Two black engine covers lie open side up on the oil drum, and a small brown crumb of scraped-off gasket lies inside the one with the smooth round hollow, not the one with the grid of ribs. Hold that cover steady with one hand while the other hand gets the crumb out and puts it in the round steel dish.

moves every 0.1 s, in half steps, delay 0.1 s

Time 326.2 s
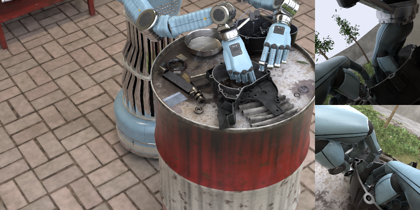C541 R557779594516593533520529407000t521574627i524593625m506563569r491558563l479558556e478753647 L572767592483595474526529592000t519423626i524406625m507432582r491437572l479439563e568754705

hold
Ri500499499
Rt499501500i499499499
Rt498501499i498498499
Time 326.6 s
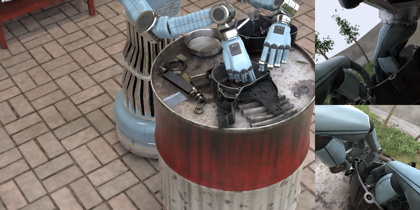C541 R557779595517594530519526405000t521574627i525592624m506563569r491558563l479558556e477754647 L572767592483595474526529592000t519423626i524406625m507432582r491437572l479439563e568754705

Rt497503499i500505503
Ri502506503
Rt500503500i502505503
R500500500i502504503
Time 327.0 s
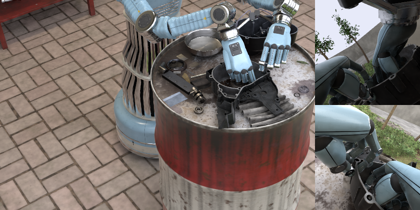C541 R558779595517594530519527406000t519576627i525596626m505563569r491558563l479558556e478754647 L572767592483595474526529592000t519423626i524406625m507432582r491437572l479439563e568754705

Rt501502500i502505503
Ri502505502
Rt500501500i502505501
Ri501504499
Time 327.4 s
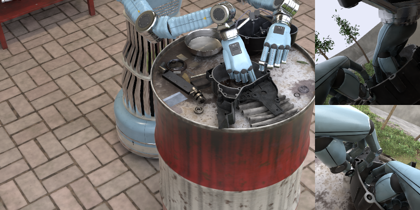C541 R558779595518594530519526405000t521576627i526598629m506564569r491558563l479558556e478754647 L571767592483595474526529592000t519423626i524406625m507432582r491437572l479439563e568754705

Ri500503497
Rt499503499
Rt498502499i499502497
Rt497500499i499502499
